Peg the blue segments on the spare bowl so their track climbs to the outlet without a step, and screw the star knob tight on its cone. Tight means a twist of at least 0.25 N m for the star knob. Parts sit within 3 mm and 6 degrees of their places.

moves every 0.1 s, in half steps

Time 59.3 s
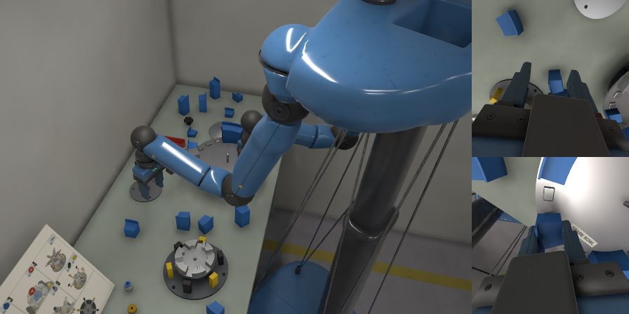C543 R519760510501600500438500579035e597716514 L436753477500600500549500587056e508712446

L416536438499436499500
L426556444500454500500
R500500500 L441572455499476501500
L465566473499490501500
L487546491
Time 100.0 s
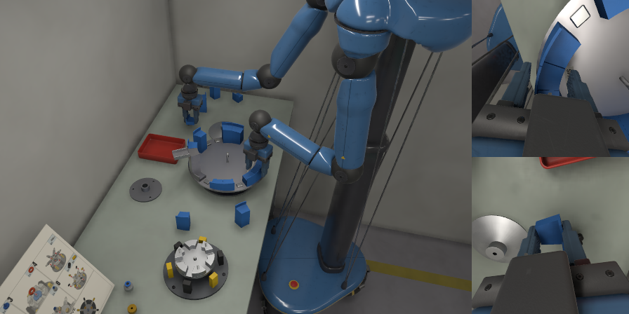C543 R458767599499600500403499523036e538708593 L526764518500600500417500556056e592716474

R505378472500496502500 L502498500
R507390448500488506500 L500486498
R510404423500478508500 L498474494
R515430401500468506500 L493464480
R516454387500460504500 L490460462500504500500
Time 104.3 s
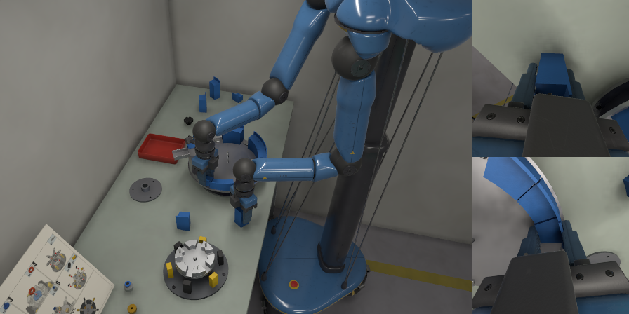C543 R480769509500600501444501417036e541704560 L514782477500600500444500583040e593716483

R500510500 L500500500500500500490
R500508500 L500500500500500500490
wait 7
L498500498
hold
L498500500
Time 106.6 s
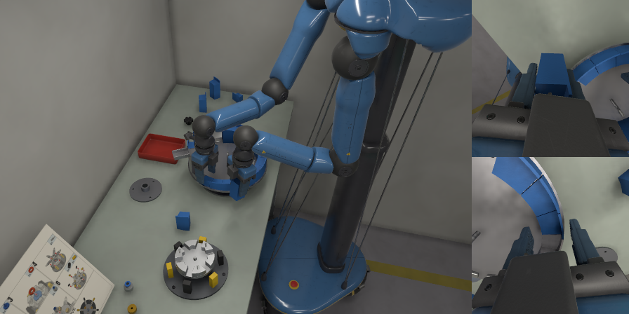C543 R480762509500600500445501417057e541705560 L509752485491600501439494579040e591716482

R495396524498504502500 L474430539505484520500
R490398547496518506500 L478440535505488516500
R486414569494536506500 L482452531505492510500
R482440583492554506500 L487466523502496506500
R481468591494566504500 L493480512500498502500
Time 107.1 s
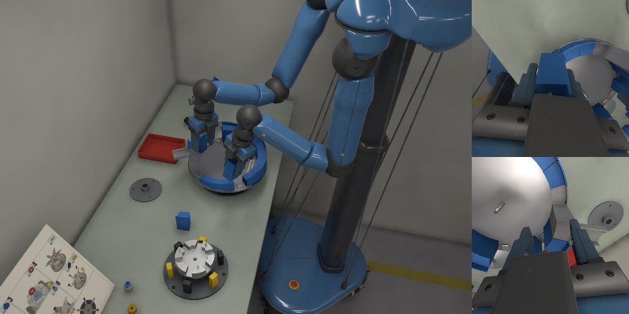C543 R476740526494600496421492439057e543708568 L504738493480598503433484573040e587716481

R481488591494574502500 L494492506
R480498587496578500500
R484502583496578498500
R486502577496578498500 L502500498
R486502575496578498500
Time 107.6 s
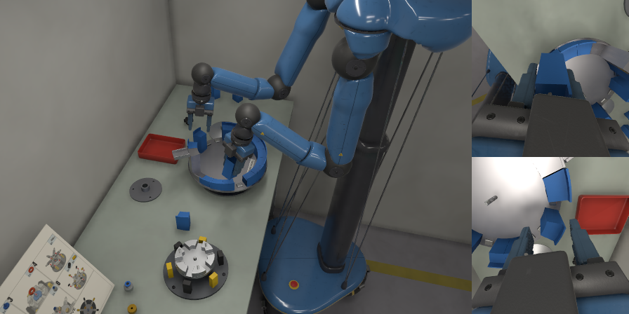C543 R471739549491600497401492509057e546711577 L503738493480598503433484573040e585717481

R486502575496578498500
R486502575496578498500
R486502573494580498500
R486502573494580498500
R486502575496578498500
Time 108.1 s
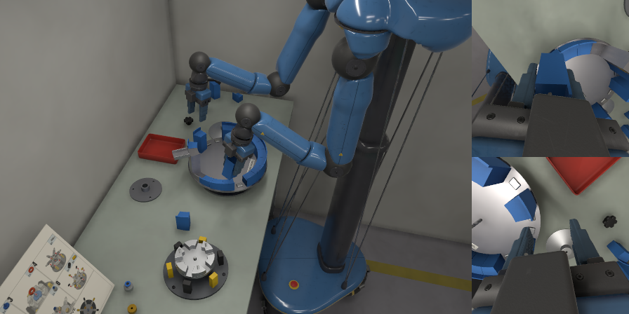C543 R467740570491600498434496575057e546711584 L503738493480598503433485573040e585717481

R486502577496578500500
R484502579496576498500
R484504583496576496500
R485506589498574494500
R483514597498568492500
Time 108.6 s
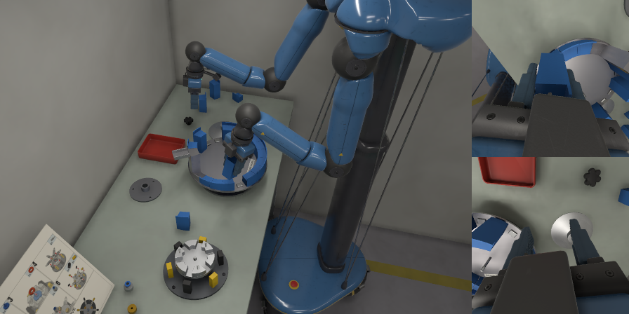C543 R463741593494600500501500600057e542710590 L503738493480598503433484573040e585717481

R483526599497560490500
R486546587499542490500
R489562567502520494500
R494556538502508498500
R499540514
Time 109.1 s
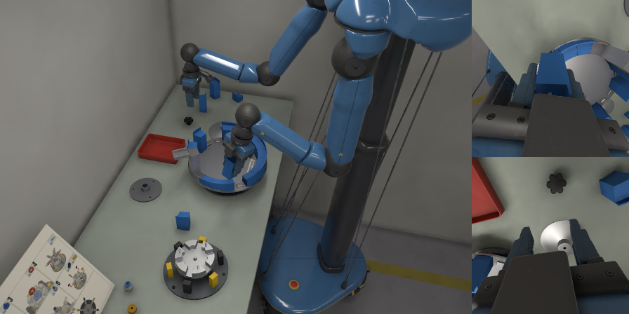C543 R460754611501600500529500596057e537708597 L503738493480598503433485573040e585717481

R500520502
hold
R500500498
hold
hold
hold
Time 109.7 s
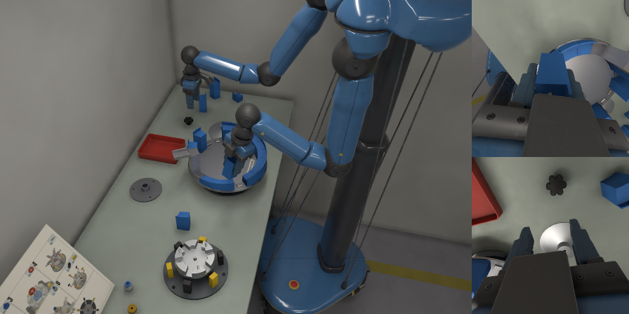C543 R460756611500600500528500596057e538708597 L503738493480598503433485573040e585717481

L502498500
hold
hold
hold
B501498495
B502491482
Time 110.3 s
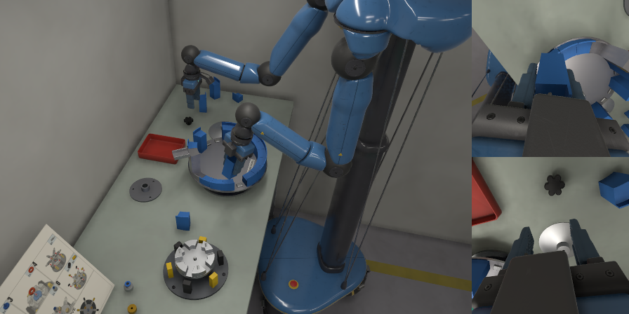C543 R461756613500600500529500596057e538708597 L503738494480598503434484573040e585717481

B502481465
B503473450
B503468442
B503468441
L503498505 B503472448
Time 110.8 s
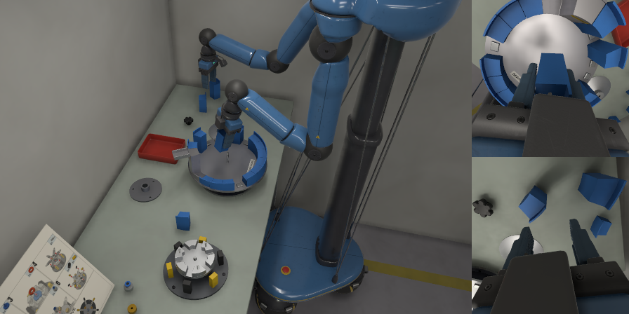C543 R477757656500600500547500588057e549708622 L494738531481598506450485585040e574717499

B503480462
L502500485502500501500 B501490479
hold
hold
hold
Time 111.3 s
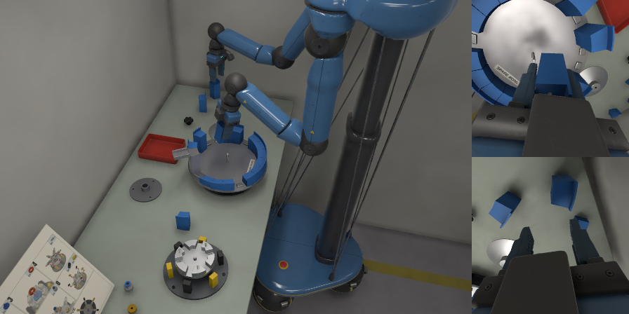C543 R483756664500600500552500585057e554708630 L494738538481598508454484588040e570717506

hold
hold
hold
hold
hold
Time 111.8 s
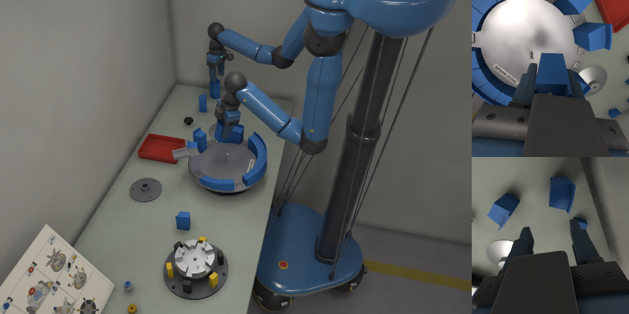C543 R483756665500600500552500585057e554708631 L494738540481598508455484588040e570717506

hold
R499498498 L497500499
R498502507500504500500 L489496516500498500500
R495506518500510500500 L476492537500496500500
R492510528500520500500 L457488560504492501500
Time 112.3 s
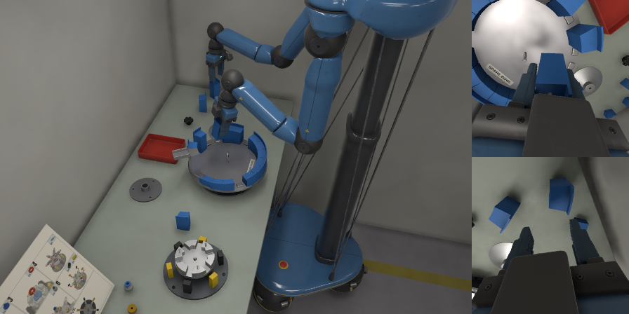C543 R482757667500600500557500582057e553708631 L490737545481598508452484586040e566717508

R489510531500528500500 L440484579509486503500
R488508529500528500500 L432486588508484498500
R489508525500524500500 L434492587503484491500
R492506520500516500500 L443502578501488489500
R496504514500508500500 L457518562499492490500
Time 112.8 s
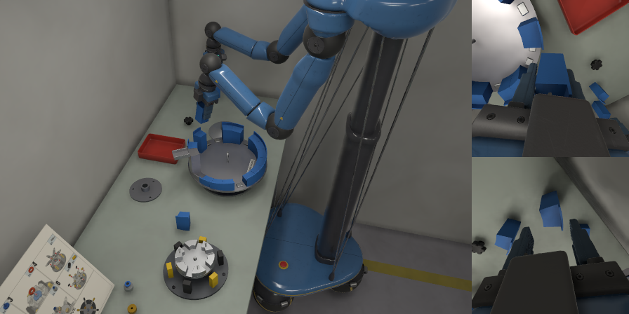C543 R479759674501600500573500569057e549705635 L473736567486599509441484579040e544713522

R500500506500504500500 L476544535496496487500
L494568513491498484500
R502498499 L504584499491500484500
L504584494491500484500
L503564497
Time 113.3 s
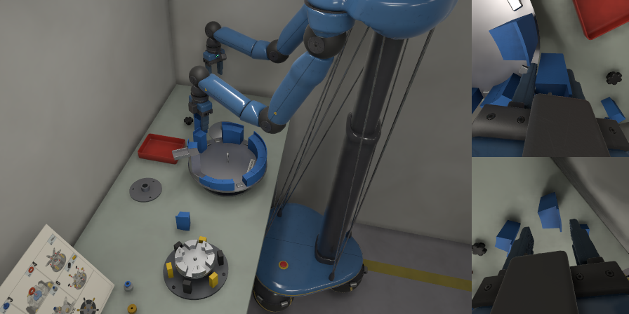C543 R479759674501600500573500568057e549704636 L472756570500600500438500579040e538711527

L502538499
L502518499
hold
hold
hold
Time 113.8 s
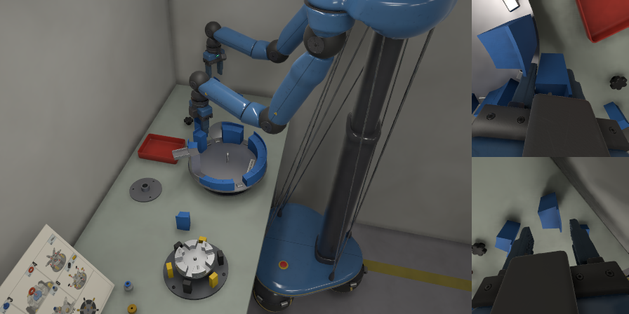C543 R479759674501600500573500568057e549704636 L472759570500600500438500579040e538711526

hold
hold
hold
hold
hold
R503528501 L511500490
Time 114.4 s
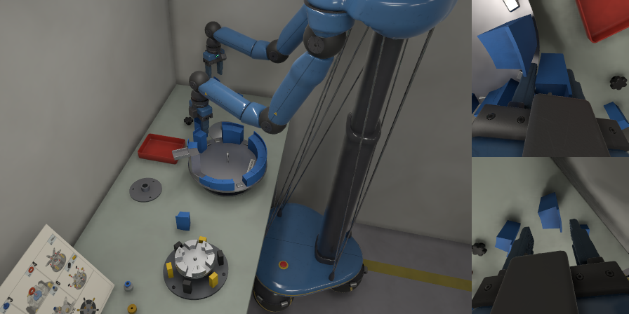C543 R479760675500600500573500568057e549704636 L472759570500600500438500579040e538711526

R503558503 L522500478
R503570501 L526500470
R500568500501500502500 L522500472
R500558500 L520502477
R500544500501500502460 L515504482
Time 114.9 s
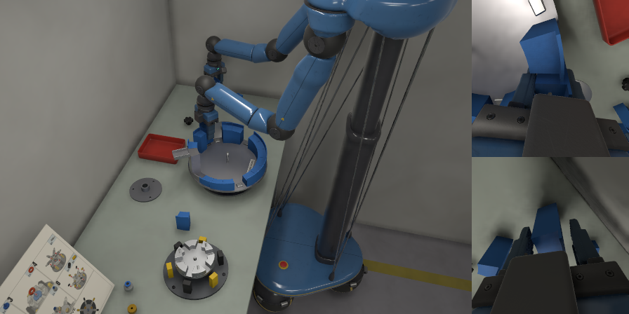C543 R480778675500600500573500568057e548704637 L478760563500600501438499579040e545713521

R500522500500500500460 L509506489
R502506499500500500460 L504510494
L501510497
R500498500500500500460 L500512500
R500498500500500500490 L500512500
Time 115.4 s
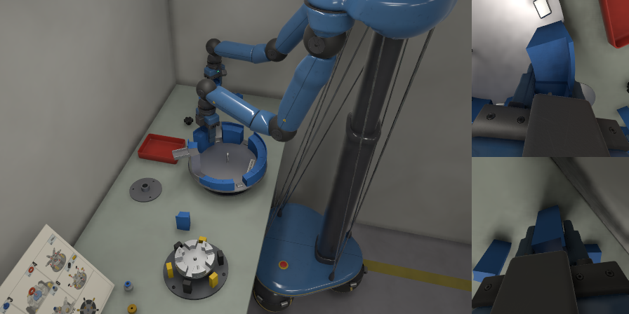C543 R480780675500600500573500568040e548703637 L479763562500600500438500579040e546714520

R500498500500500500490 L500510500
R500500500500500500490
R500500500
hold
L502506499
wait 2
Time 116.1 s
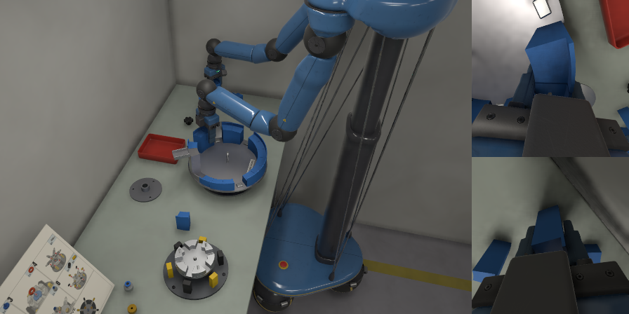C543 R480780675500600500573500568040e548703637 L479763562500600500438500579040e546714520

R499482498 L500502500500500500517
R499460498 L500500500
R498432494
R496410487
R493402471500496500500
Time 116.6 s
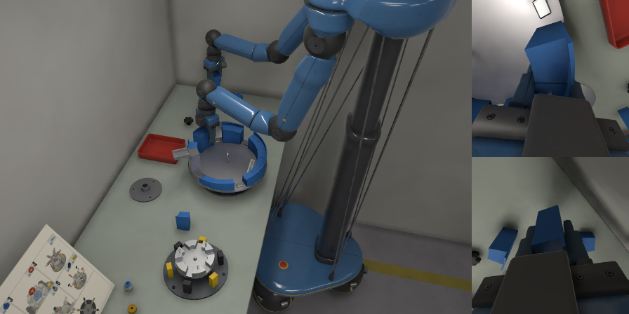C543 R479766673500600500573500568040e550705635 L479763562500600500438500579040e546714520

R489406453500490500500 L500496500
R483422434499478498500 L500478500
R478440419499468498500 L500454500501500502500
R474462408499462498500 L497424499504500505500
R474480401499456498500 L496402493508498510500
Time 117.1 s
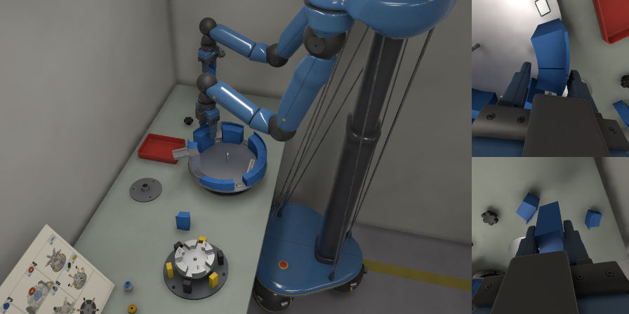C543 R474747655500600501556499583034e548705628 L478753562498600501438498579057e546714520

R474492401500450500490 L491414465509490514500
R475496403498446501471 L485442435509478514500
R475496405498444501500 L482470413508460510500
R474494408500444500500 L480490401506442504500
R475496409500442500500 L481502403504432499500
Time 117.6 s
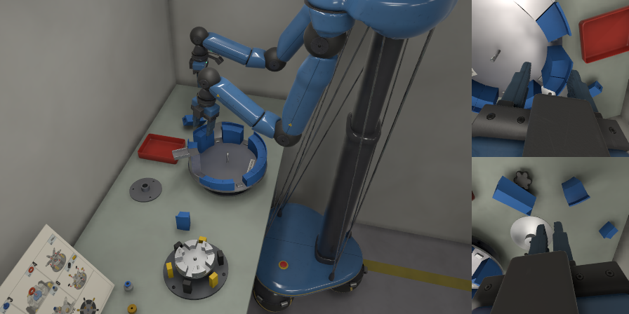C543 R467745628500600501508499600006e544705619 L474739544486599506419485556057e550715514

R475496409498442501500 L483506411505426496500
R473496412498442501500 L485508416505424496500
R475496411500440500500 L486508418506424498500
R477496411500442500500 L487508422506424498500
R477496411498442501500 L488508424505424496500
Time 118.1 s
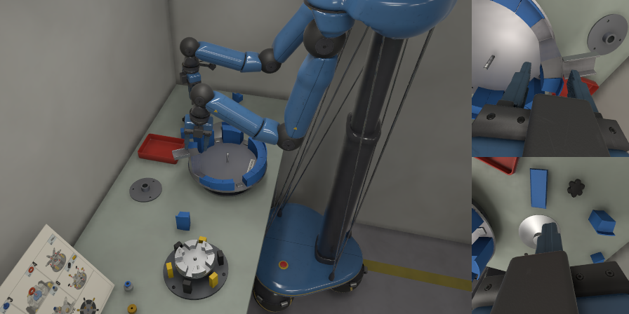C543 R460744603500600501453499588000e538701609 L470741521486599503402487488057e551716510

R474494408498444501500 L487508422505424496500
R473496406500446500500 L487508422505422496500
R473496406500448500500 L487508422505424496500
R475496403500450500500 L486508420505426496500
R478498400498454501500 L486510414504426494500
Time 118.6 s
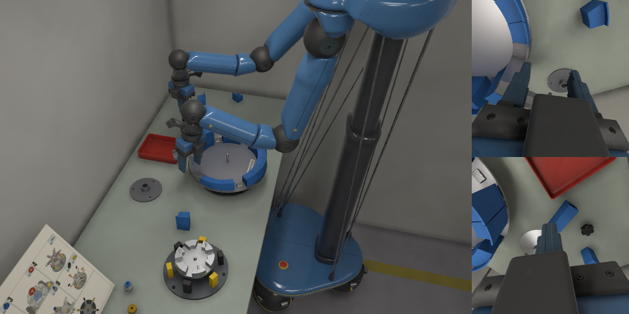C543 R453743577500600501415500553000e529692597 L466744499490599500435493424057e546715507

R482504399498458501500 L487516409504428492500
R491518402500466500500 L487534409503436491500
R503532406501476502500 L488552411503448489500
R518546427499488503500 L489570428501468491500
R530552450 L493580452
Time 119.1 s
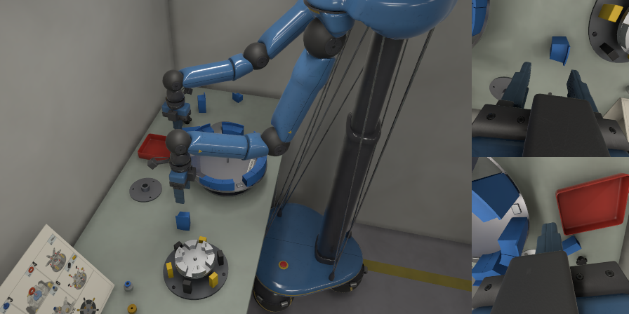C543 R452750551500600501404500527000e524682584 L463756475500600500483500401057e538712499

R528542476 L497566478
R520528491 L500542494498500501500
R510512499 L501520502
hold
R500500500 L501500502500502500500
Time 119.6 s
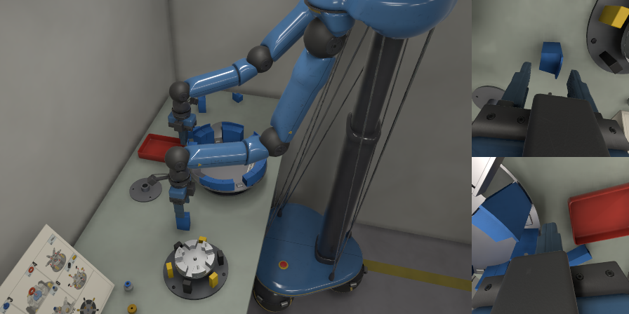C543 R456757548499600500404499527000e527685583 L462766472500600500485500401057e538712499

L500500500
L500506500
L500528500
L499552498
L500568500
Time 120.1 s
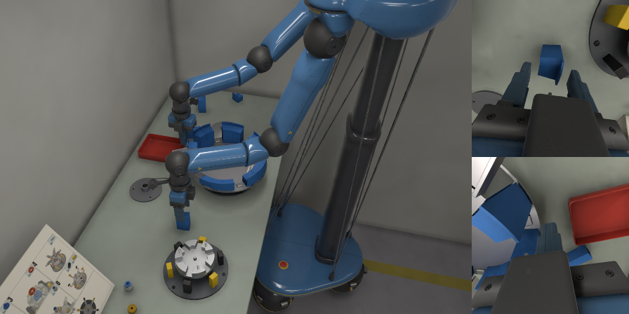C543 R456757548499600500404499527000e527685583 L462773472500600500484500401057e537712499

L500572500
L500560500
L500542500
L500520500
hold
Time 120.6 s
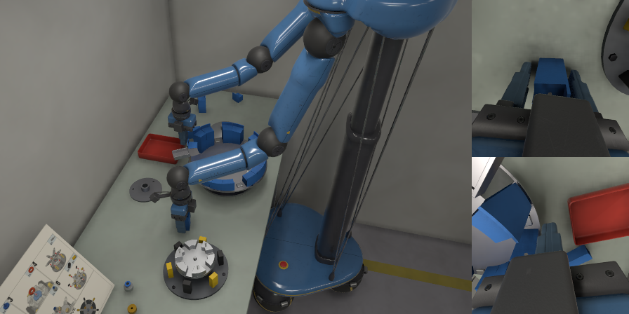C543 R456757548500600500404500527000e527685583 L462787472500600500484500401057e536711498

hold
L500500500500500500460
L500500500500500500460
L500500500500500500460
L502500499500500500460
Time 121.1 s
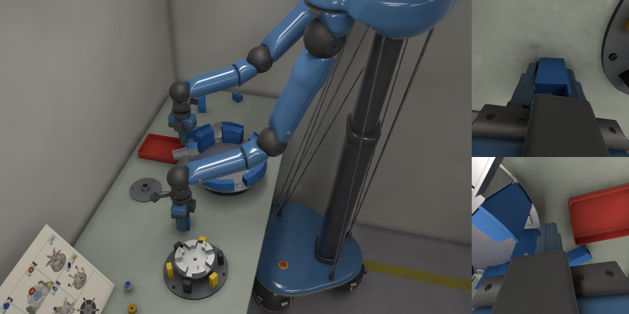C543 R456757548500600500404500527000e527685583 L462787472500600500484500401040e536711498

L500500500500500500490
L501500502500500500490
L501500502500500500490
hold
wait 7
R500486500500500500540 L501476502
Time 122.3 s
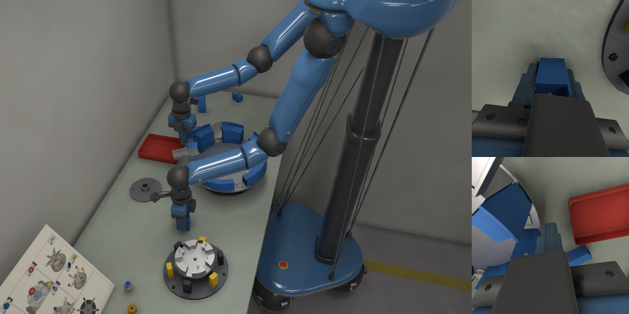C543 R456757548500600500404499527000e527685583 L462787472500600500484500401039e536711498

R500470500500500500540 L504448505
R503448501500500500540 L509416516
R503432503500500500540 L518396530500504500500
R504432518500500500540 L531398549500526500500
R505446534499504498530 L540414565500548500500
